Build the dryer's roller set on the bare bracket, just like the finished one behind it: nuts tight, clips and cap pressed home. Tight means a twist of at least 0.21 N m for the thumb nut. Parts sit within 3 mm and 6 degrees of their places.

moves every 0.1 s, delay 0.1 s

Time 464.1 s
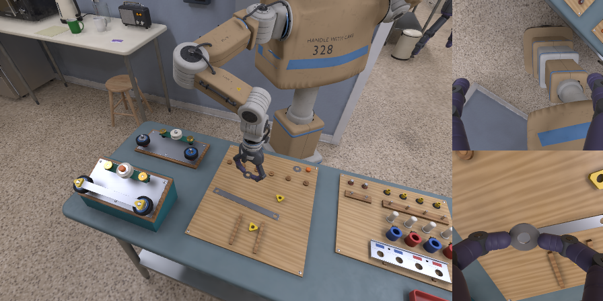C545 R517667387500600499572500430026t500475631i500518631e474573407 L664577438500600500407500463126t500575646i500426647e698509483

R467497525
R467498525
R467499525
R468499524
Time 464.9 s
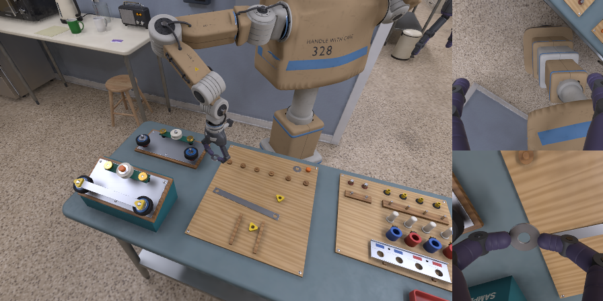C545 R490667406500600500572500430026t500475631i500518631e457565438 L664577438500600500407500463126t500575646i500426647e697509483

R469501523
R471501522
R474501520e498494526
R478501517
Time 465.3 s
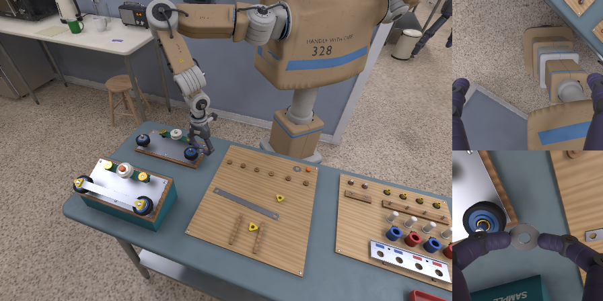C545 R476668416500600500572500430026t500475631i500518631e456560451 L664577438500600500407500463126t500575646i500426647e697509483

R483503514
R486505512
R490504508
R494502505
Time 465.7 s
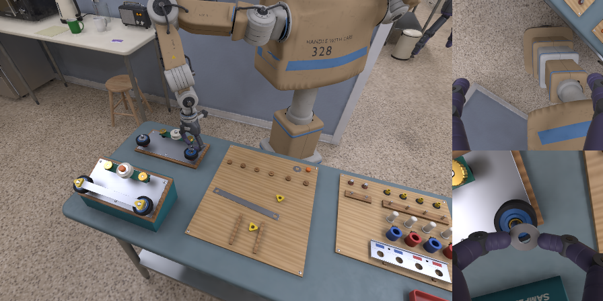C545 R468671421500600500572500430026t500475631i500518631e456559455 L664577438500600500407500463126t500575646i500426647e697509483

R497500504
hold
hold
hold
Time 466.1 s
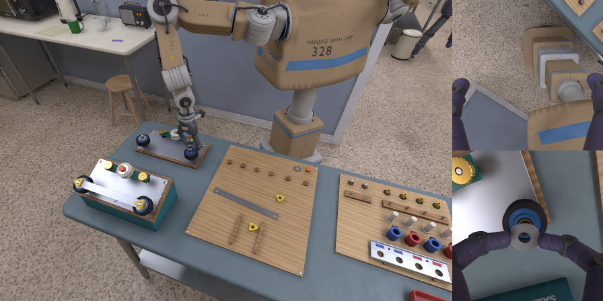C545 R468671422500600500572500430026t500475631i500518631e456559456 L664577438500600500407500463126t500575646i500426647e697510483

hold
hold
R501499501
hold
R501498501
R501498501
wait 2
R501501501
R501503502
R500503502
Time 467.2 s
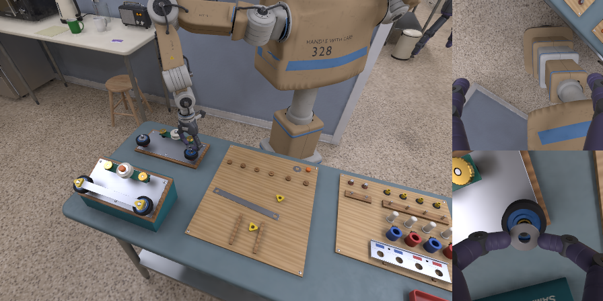C545 R468672422500600500572500430026t500475631i500518631e456560455 L664577438500600500407500463126t500575646i500426647e697509483

R500502501
R500502501
R500502501
R501502502
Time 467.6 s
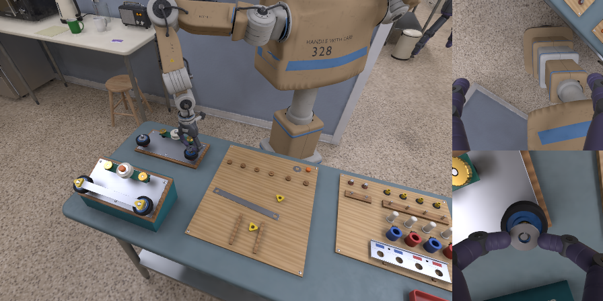C545 R467674422500600500572500430026t500475631i500518631e456560454 L664577438500600500407500463126t500575646i500426647e697509483

R501502502
R501502501
R501502501
R501502502
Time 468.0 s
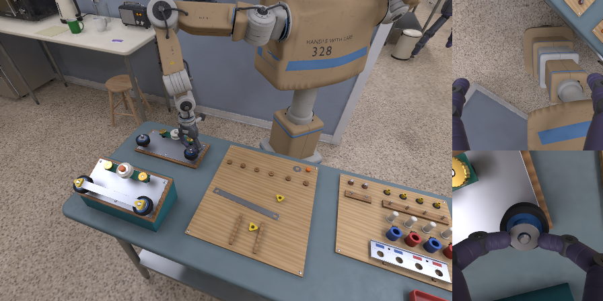C545 R468675422500600500572500430026t500475631i500518631e456561453 L664577438500600500407500463126t500575646i500426647e697509483

R501502502
R501502502
R501502501
hold
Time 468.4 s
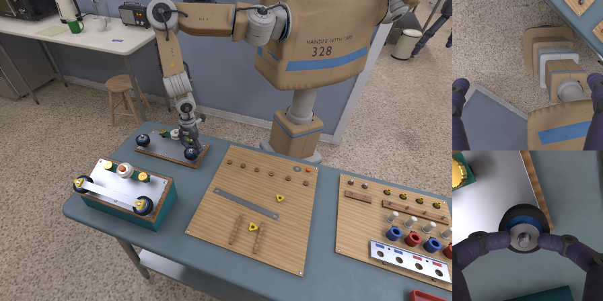C545 R468677422500600500572500430026t500475631i500517631e456562452 L664577438500600500407500463126t500575646i500426647e697510483

hold
hold
Rt500502499i500497499
Rt500500499i500499500
Rt500498500i500502500
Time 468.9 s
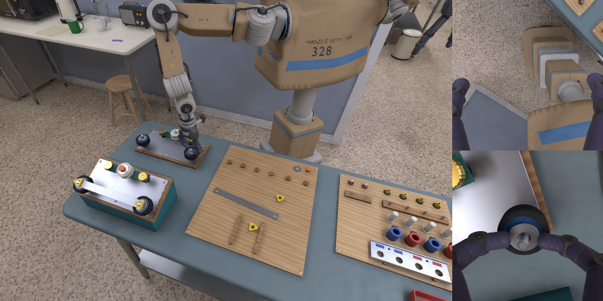C545 R468677422500600500572500430026t500475631i500517631e456562452 L664577438500600500407500463126t500575646i500426647e697510483

Rt500495500i500505500
Rt500491501i500513500
Rt500495500
Rt500499499i500508499
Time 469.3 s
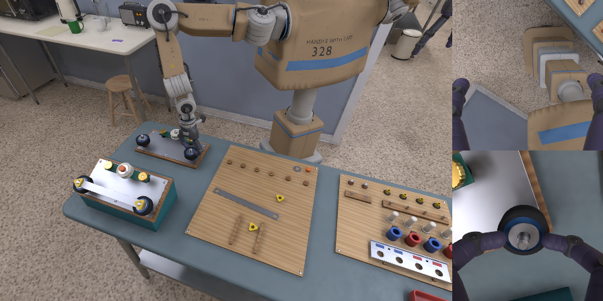C545 R468677422500600500572500430042t500468631i500527631e456562452 L664577438500600500407500463126t500575646i500426647e697509483

hold
hold
hold
R500497502
R500493501
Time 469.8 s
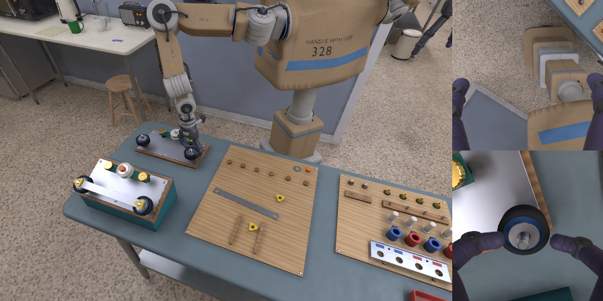C545 R468676422500600500572500430044t500469630i500530631e456562452 L664577438500600500407500463126t500575646i500426647e697509483

R501489501
R501487501
R500488501
R500489501
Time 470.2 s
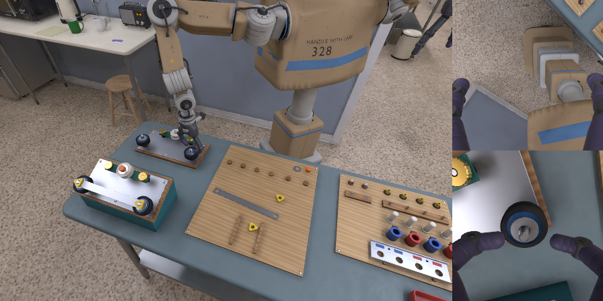C545 R467672422500600500572500430044t500469630i500530631e456559455 L664577438500600500407500463126t500575646i500426647e697509483

R501492501
hold
R500498501
hold
hold
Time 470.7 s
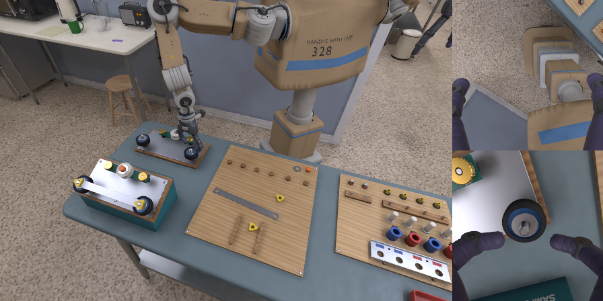C545 R468670422500600500572500430044t500469630i500530631e456559456 L664577438500600500407500463126t500575646i500426647e697509483

R504497502
R509496501e499503502
R514494500
R519493499
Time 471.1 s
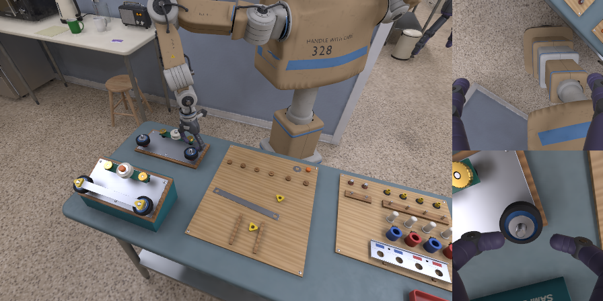C545 R472669422499600500572500430044t500469630i500530631e456559456 L664577438500600500407500463126t500575646i500426647e697509483

R525493499
R531494498
R537496497500501500500
R540498496500502499500
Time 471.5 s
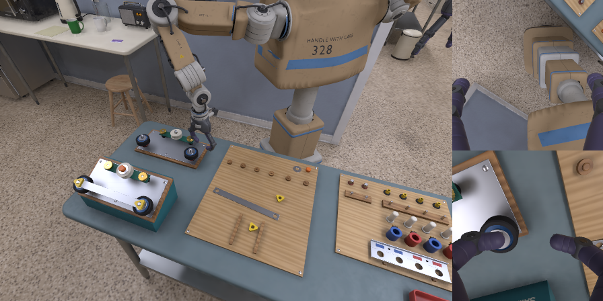C545 R484667420499600500571500430044t500469630i500530630e456561449 L664577438500600500407500463126t500575646i500426647e697509483

R542498496500502499500
R542499497500502500500
R542499497500502500500
R540499498500503500500
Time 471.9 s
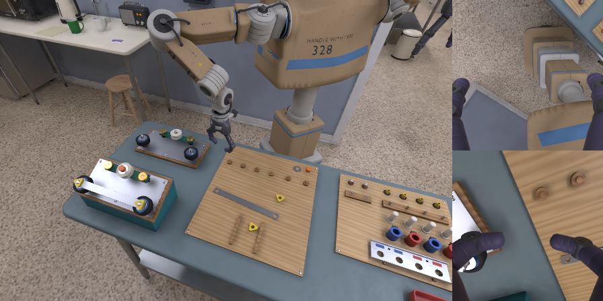C545 R502667418500600500569500428044t500469630i500530630e459567431 L664577438500600500407500463126t500575646i500426647e697509483

R535499498
R529499499500502500500
R528500499e523509464
R530501498500501500500e533502456 Le499501500
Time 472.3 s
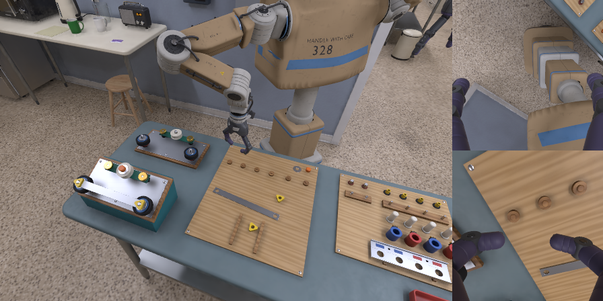C545 R518668417500600500567500426044t500469630i500530630e469574414 L664577438500600500407500463126t500575646i500426647e698508483

R535502496500502500500
R538502495500503500500e550503454
R541502497
R542504497500502500500
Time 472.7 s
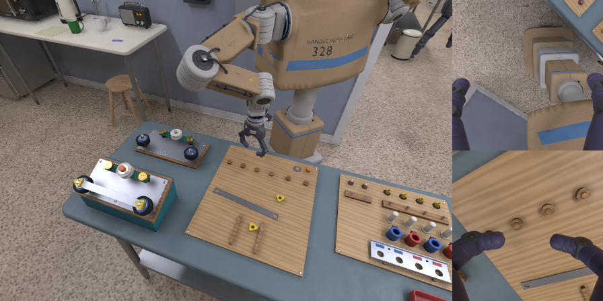C545 R532669414500600500565500424044t500469630i500530630e490575394 L664577438500600500407500463126t500575646i500426647e697509483

R543505498500503500500
R543506498
R542507498500502500500
R540507498500503500500
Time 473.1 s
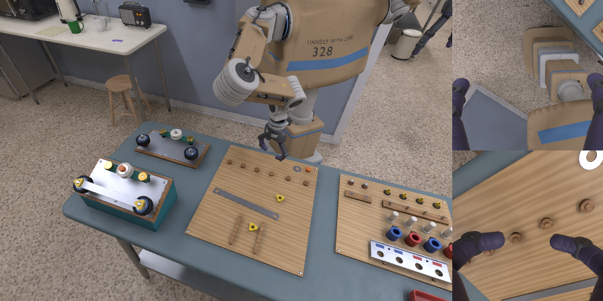C545 R553673412499600500562501421044t500469630i500530630e513579385 L664577438500600500407500463126t500575646i500426647e697509483

R539508498500502499500
R537509497500502499500
R532509498
R527508498499501499500
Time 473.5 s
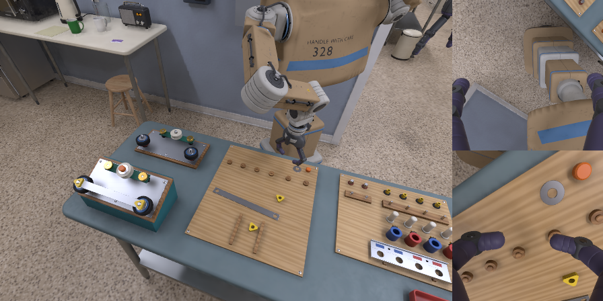C545 R569678411499600500559501420044t500469630i500530630e529583384 L664577438500600500407500463126t500575646i500426647e697509483

R521508499
R515506500
R510503500
R505501501
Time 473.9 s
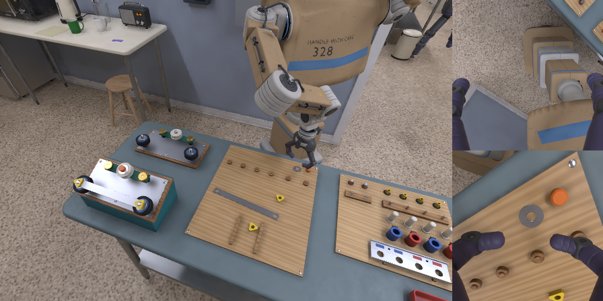C545 R575680410500600500559500419044t500469630i500530630e536585385 L664577439500600500407500463126t500575646i500426647e697509483

hold
hold
hold
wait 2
R498499500
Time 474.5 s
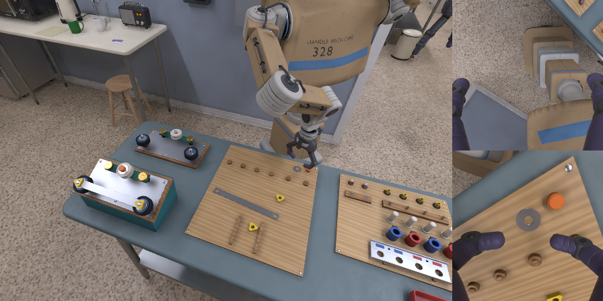C545 R575680410500600500559500419044t500469630i500530630e536585385 L664577438500600500407500463126t500575646i500426647e697509483

hold
R499499501
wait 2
R501500501
R502503502
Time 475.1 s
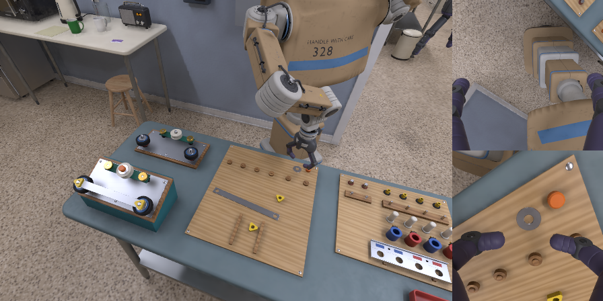C545 R575681410500600500559500419044t500469630i500530630e536586385 L664577438500600500407500463126t500575646i500426647e697509483

R501506502e504502502
R501508501
R500509501500500500500
R499510501
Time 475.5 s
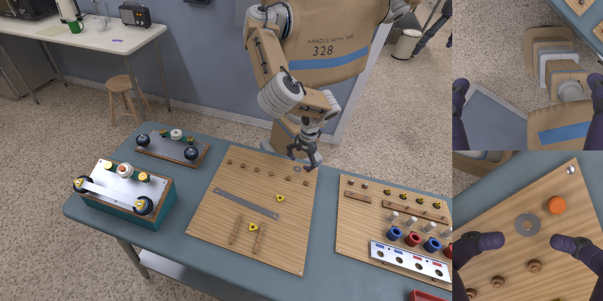C545 R576685410500600500559500419044t500469630i500530630e537587386 L664577439500600500407500463126t500575646i500426647e697509483

R499510501
R499509500
R499507501
R499504501
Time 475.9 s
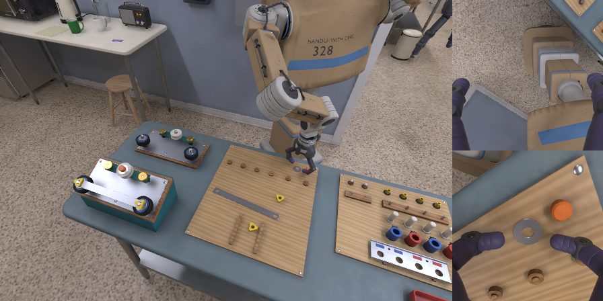C545 R575689410500600500559500419044t500469630i500530630e537591387 L664577438500600500407500463126t500575646i500426647e697509483

R500501501
hold
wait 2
R499501501
R499503500
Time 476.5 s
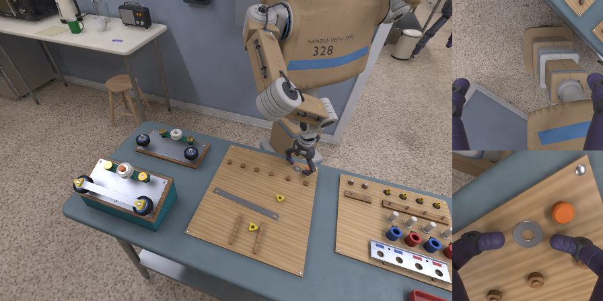C545 R575690410500600500559500419044t500469630i500530630e537591387 L664577438500600500407500463126t500575646i500426647e697509483

R499503500
R499501501
R499500501
R499500501
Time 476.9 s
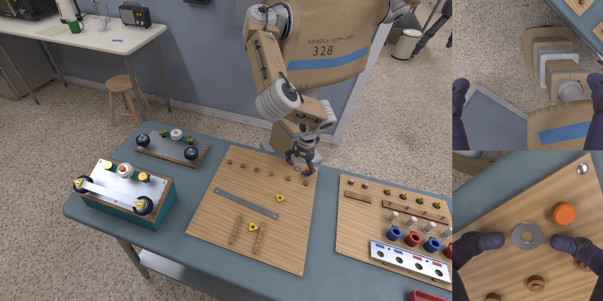C545 R575691410500600500559500419044t500469630i500530630e536592387 L664577439500600500407500463126t500575646i500426647e697509483

hold
Ri500500501
hold
R499500501
hold
hold
Rt500507501i500495501
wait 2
R499500501t500503500i500495500
R499499501i500495500
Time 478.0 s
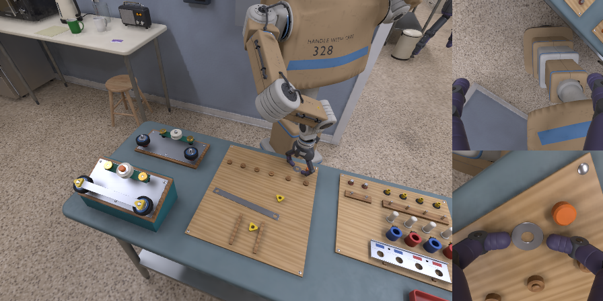C545 R575691410500600500559500419033t500476630i500525630e536592387 L664577439500600500407500463126t500575646i500426647e697509483

Rt500497500i500495500
Ri500495500
R500500501i500495500
Ri500495500
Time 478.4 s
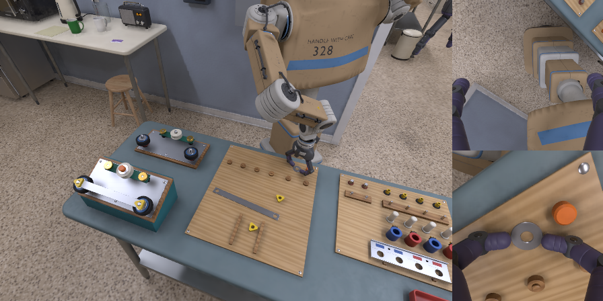C545 R575691410500600500559500419029t500474630i500519630e536592387 L664577438500600500407500463126t500575646i500426647e697509483

Ri500495500
Rt500502500i500499500
Rt500505499i500497498
Rt500506499i500496498
R499499501t500506499i500495498
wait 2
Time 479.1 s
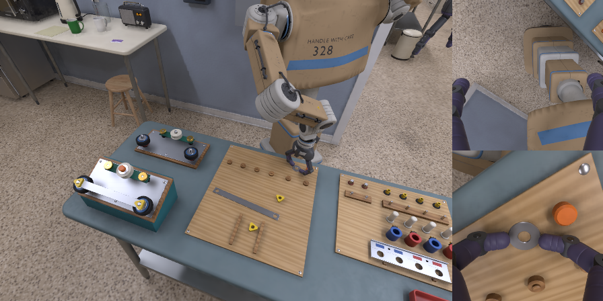C545 R575691410500600500559500419027t500475630i500519631e536592387 L664577439500600500407500463126t500575646i500426647e697509483

R499495501
R499492501
R500491501
R500490501
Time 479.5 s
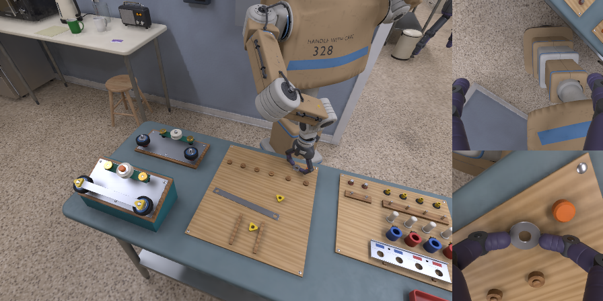C545 R575688410500600500559500419027t500475631i500519631e536591387 L664577438500600500407500463126t500575646i500426647e697509483

R500490501
R500491501
R500494501
hold
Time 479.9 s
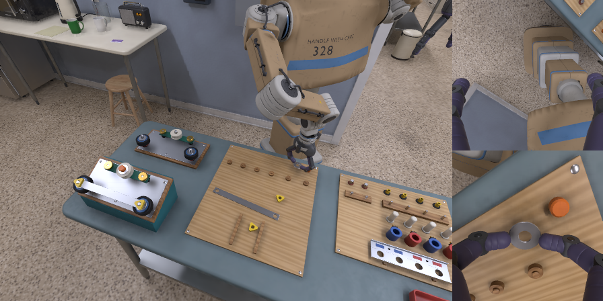C545 R575686410500600500559500419027t500475631i500519631e536589386 L664577438500600500407500463126t500575646i500426647e697509483

hold
R497497501
R494494500
R491491499
R488489499
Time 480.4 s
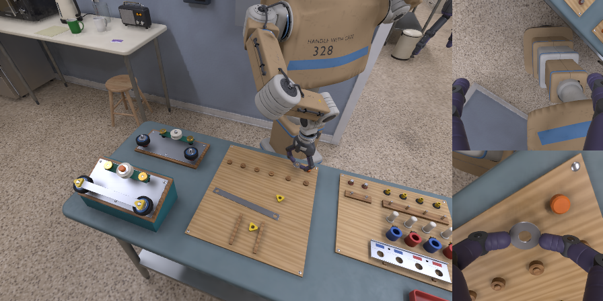C545 R574684410500600500559500419027t500475631i500519631e534587385 L664577438500600500407500463126t500575646i500426647e697509483

R484487499
R481486499
R476486500
R471487501
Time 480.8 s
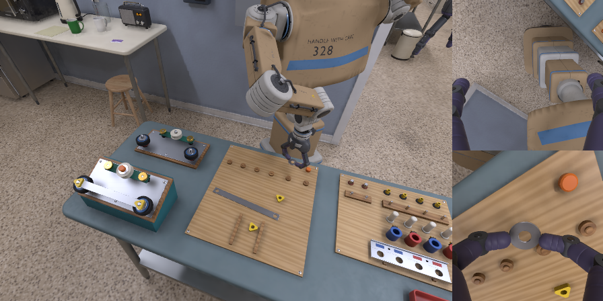C545 R566679409500600500559500419027t500475631i500519631e525583384 L664577438500600500407500463126t500575646i500426647e697509483

R466487501e467487501
R463487501
R461487500
R460489501
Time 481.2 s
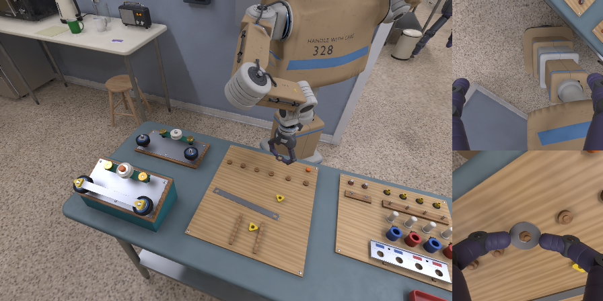C545 R549673409500600500559500419027t500475631i500519631e508578386 L664577438500600500407500463126t500575646i500426647e697509483

R459489502
R459491502
R457493502
R458494502
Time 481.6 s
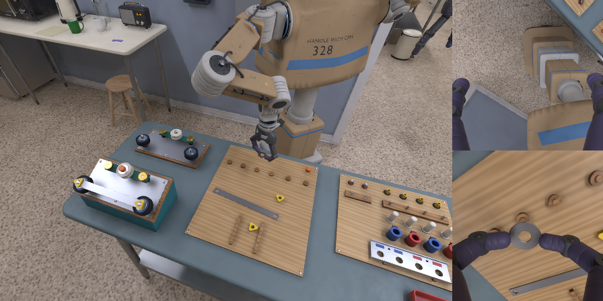C545 R533669409500600500559500419027t500475631i500519631e485574397 L664577438500600500407500463126t500575646i500426647e697509483

R460495504
R460496507
R461497509
R461497511
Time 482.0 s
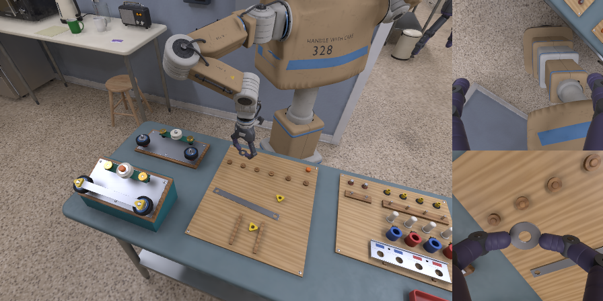C545 R515668411500600500559500419027t500475631i500519631e466571417 L664577438500600500407500463126t500575646i500426647e697509483

R461497512
R461496513e479498556
R462496514
R462497516e490499554
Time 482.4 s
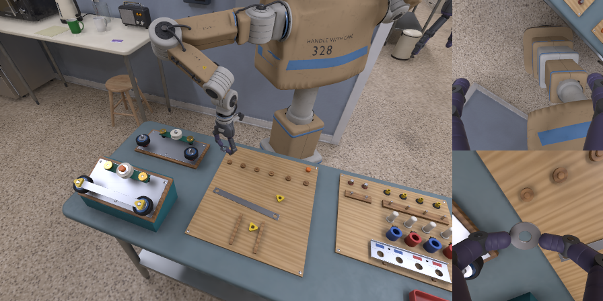C545 R495667417500600500559500419027t500475631i500519631e457570442 L664577438500600500407500463126t500575646i500426647e697510483

R462498519 Le501498498
R463498521e499496549
R464498520 Le502497498
R464500521e505498540
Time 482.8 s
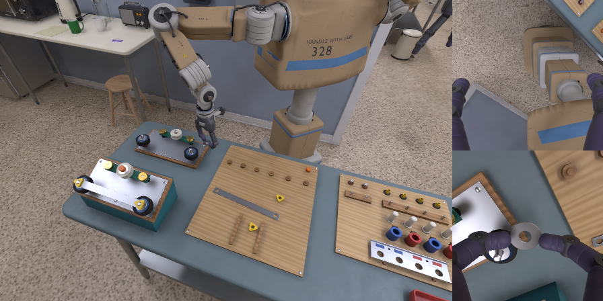C545 R479667425500600500559500419027t500475631i500519631e456567464 L664577438500600500407500463126t500575646i500426647e697510483

R466500522 Le501498498
R468501524e507497531
R470503528
R473504530
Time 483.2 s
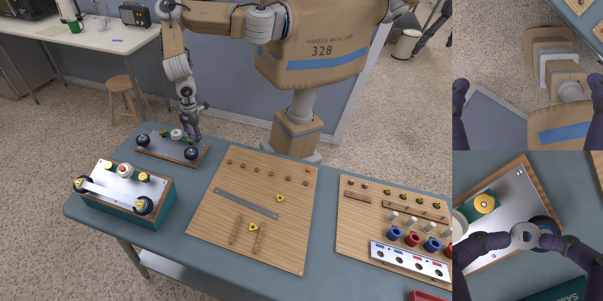C545 R465668434500600500559500419027t500475631i500519631e459565479 L664577438500600500407500463126t500575646i500426647e697509483

R476503527e506490516
R478504524e503485505
R480504520e501486500
R483504517
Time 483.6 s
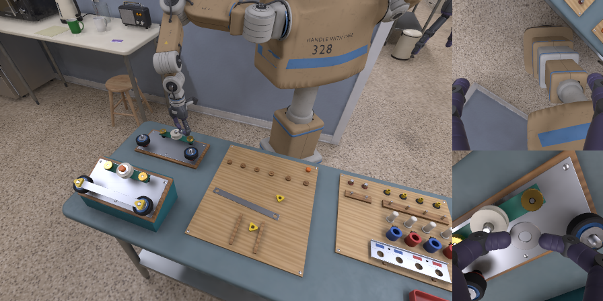C545 R454670446500600500559500419027t500475631i500519631e461560483 L664577439500600500407500463126t500575646i500426647e697509483

R486504514
R490505511
R493504509
R496502506
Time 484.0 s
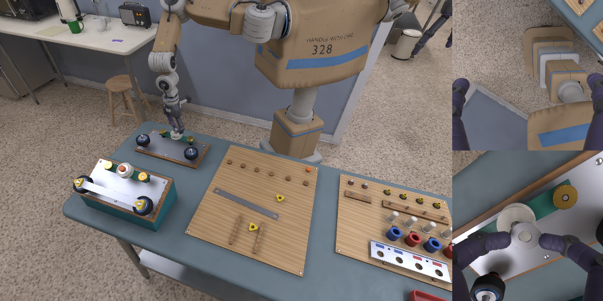C545 R449673451500600500559500419027t500475631i500519631e462560484 L664577439500600500407500463126t500575646i500426647e698509482

R498500503
hold
hold
hold
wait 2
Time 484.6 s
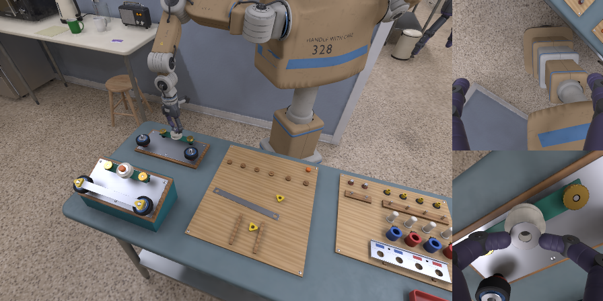C545 R448673452500600500559500419027t500475631i500519631e462561484 L664577439500600500407500463126t500575646i500426647e698509482

R502499501
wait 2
R501498501
hold
R500499501
R499501501
